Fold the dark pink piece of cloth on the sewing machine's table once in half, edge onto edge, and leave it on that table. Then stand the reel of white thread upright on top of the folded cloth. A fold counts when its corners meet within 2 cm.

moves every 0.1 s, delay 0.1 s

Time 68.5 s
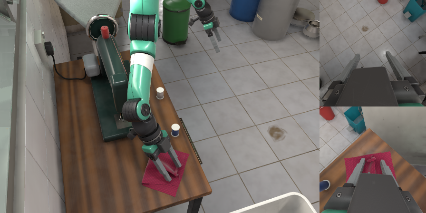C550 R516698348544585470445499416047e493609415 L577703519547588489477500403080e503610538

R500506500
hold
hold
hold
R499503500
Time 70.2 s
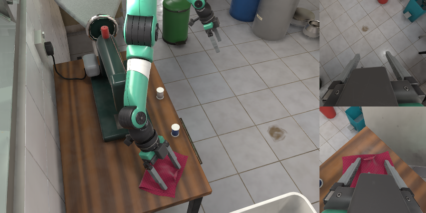C550 R514699344544585472447500415073e491605406 L578703519547588489477500403080e503610538

R498503500
R498502500
R499501500501501501500
R500497500
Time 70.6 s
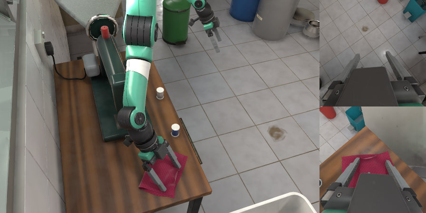C550 R514699344545585472447500415080e491605405 L578703519547588489477500403080e503610538

R500491501500502501500
R500486501498506500500
R500483501496511500500
R500484501495514500500
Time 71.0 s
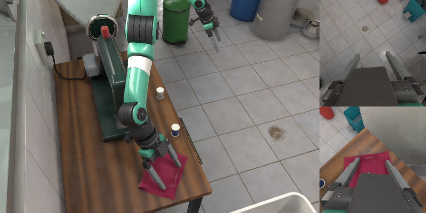C550 R514695344542585468442498419080e492608414 L578703519547588489477500403080e503610538

R500485500494514500500
R500490500496510500500
hold
hold
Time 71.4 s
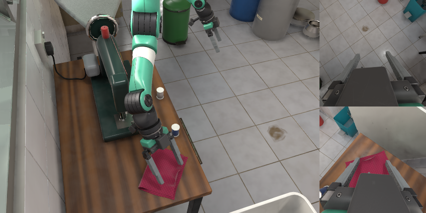C550 R513691344537583459432494427080e494611423 L578703520547588489477500403080e503610538

hold
hold
R500498514500504502491
R500496528499507504478
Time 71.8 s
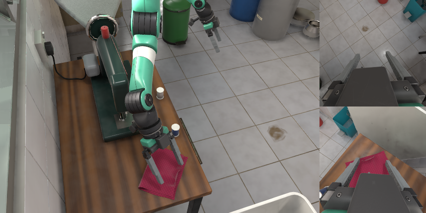C550 R513691344537583458431494428080e494611423 L578703519547588489477500403080e503610538

R500495546500511506500
R500493554500513507484
R499491558501513505500
R500490560502512503500
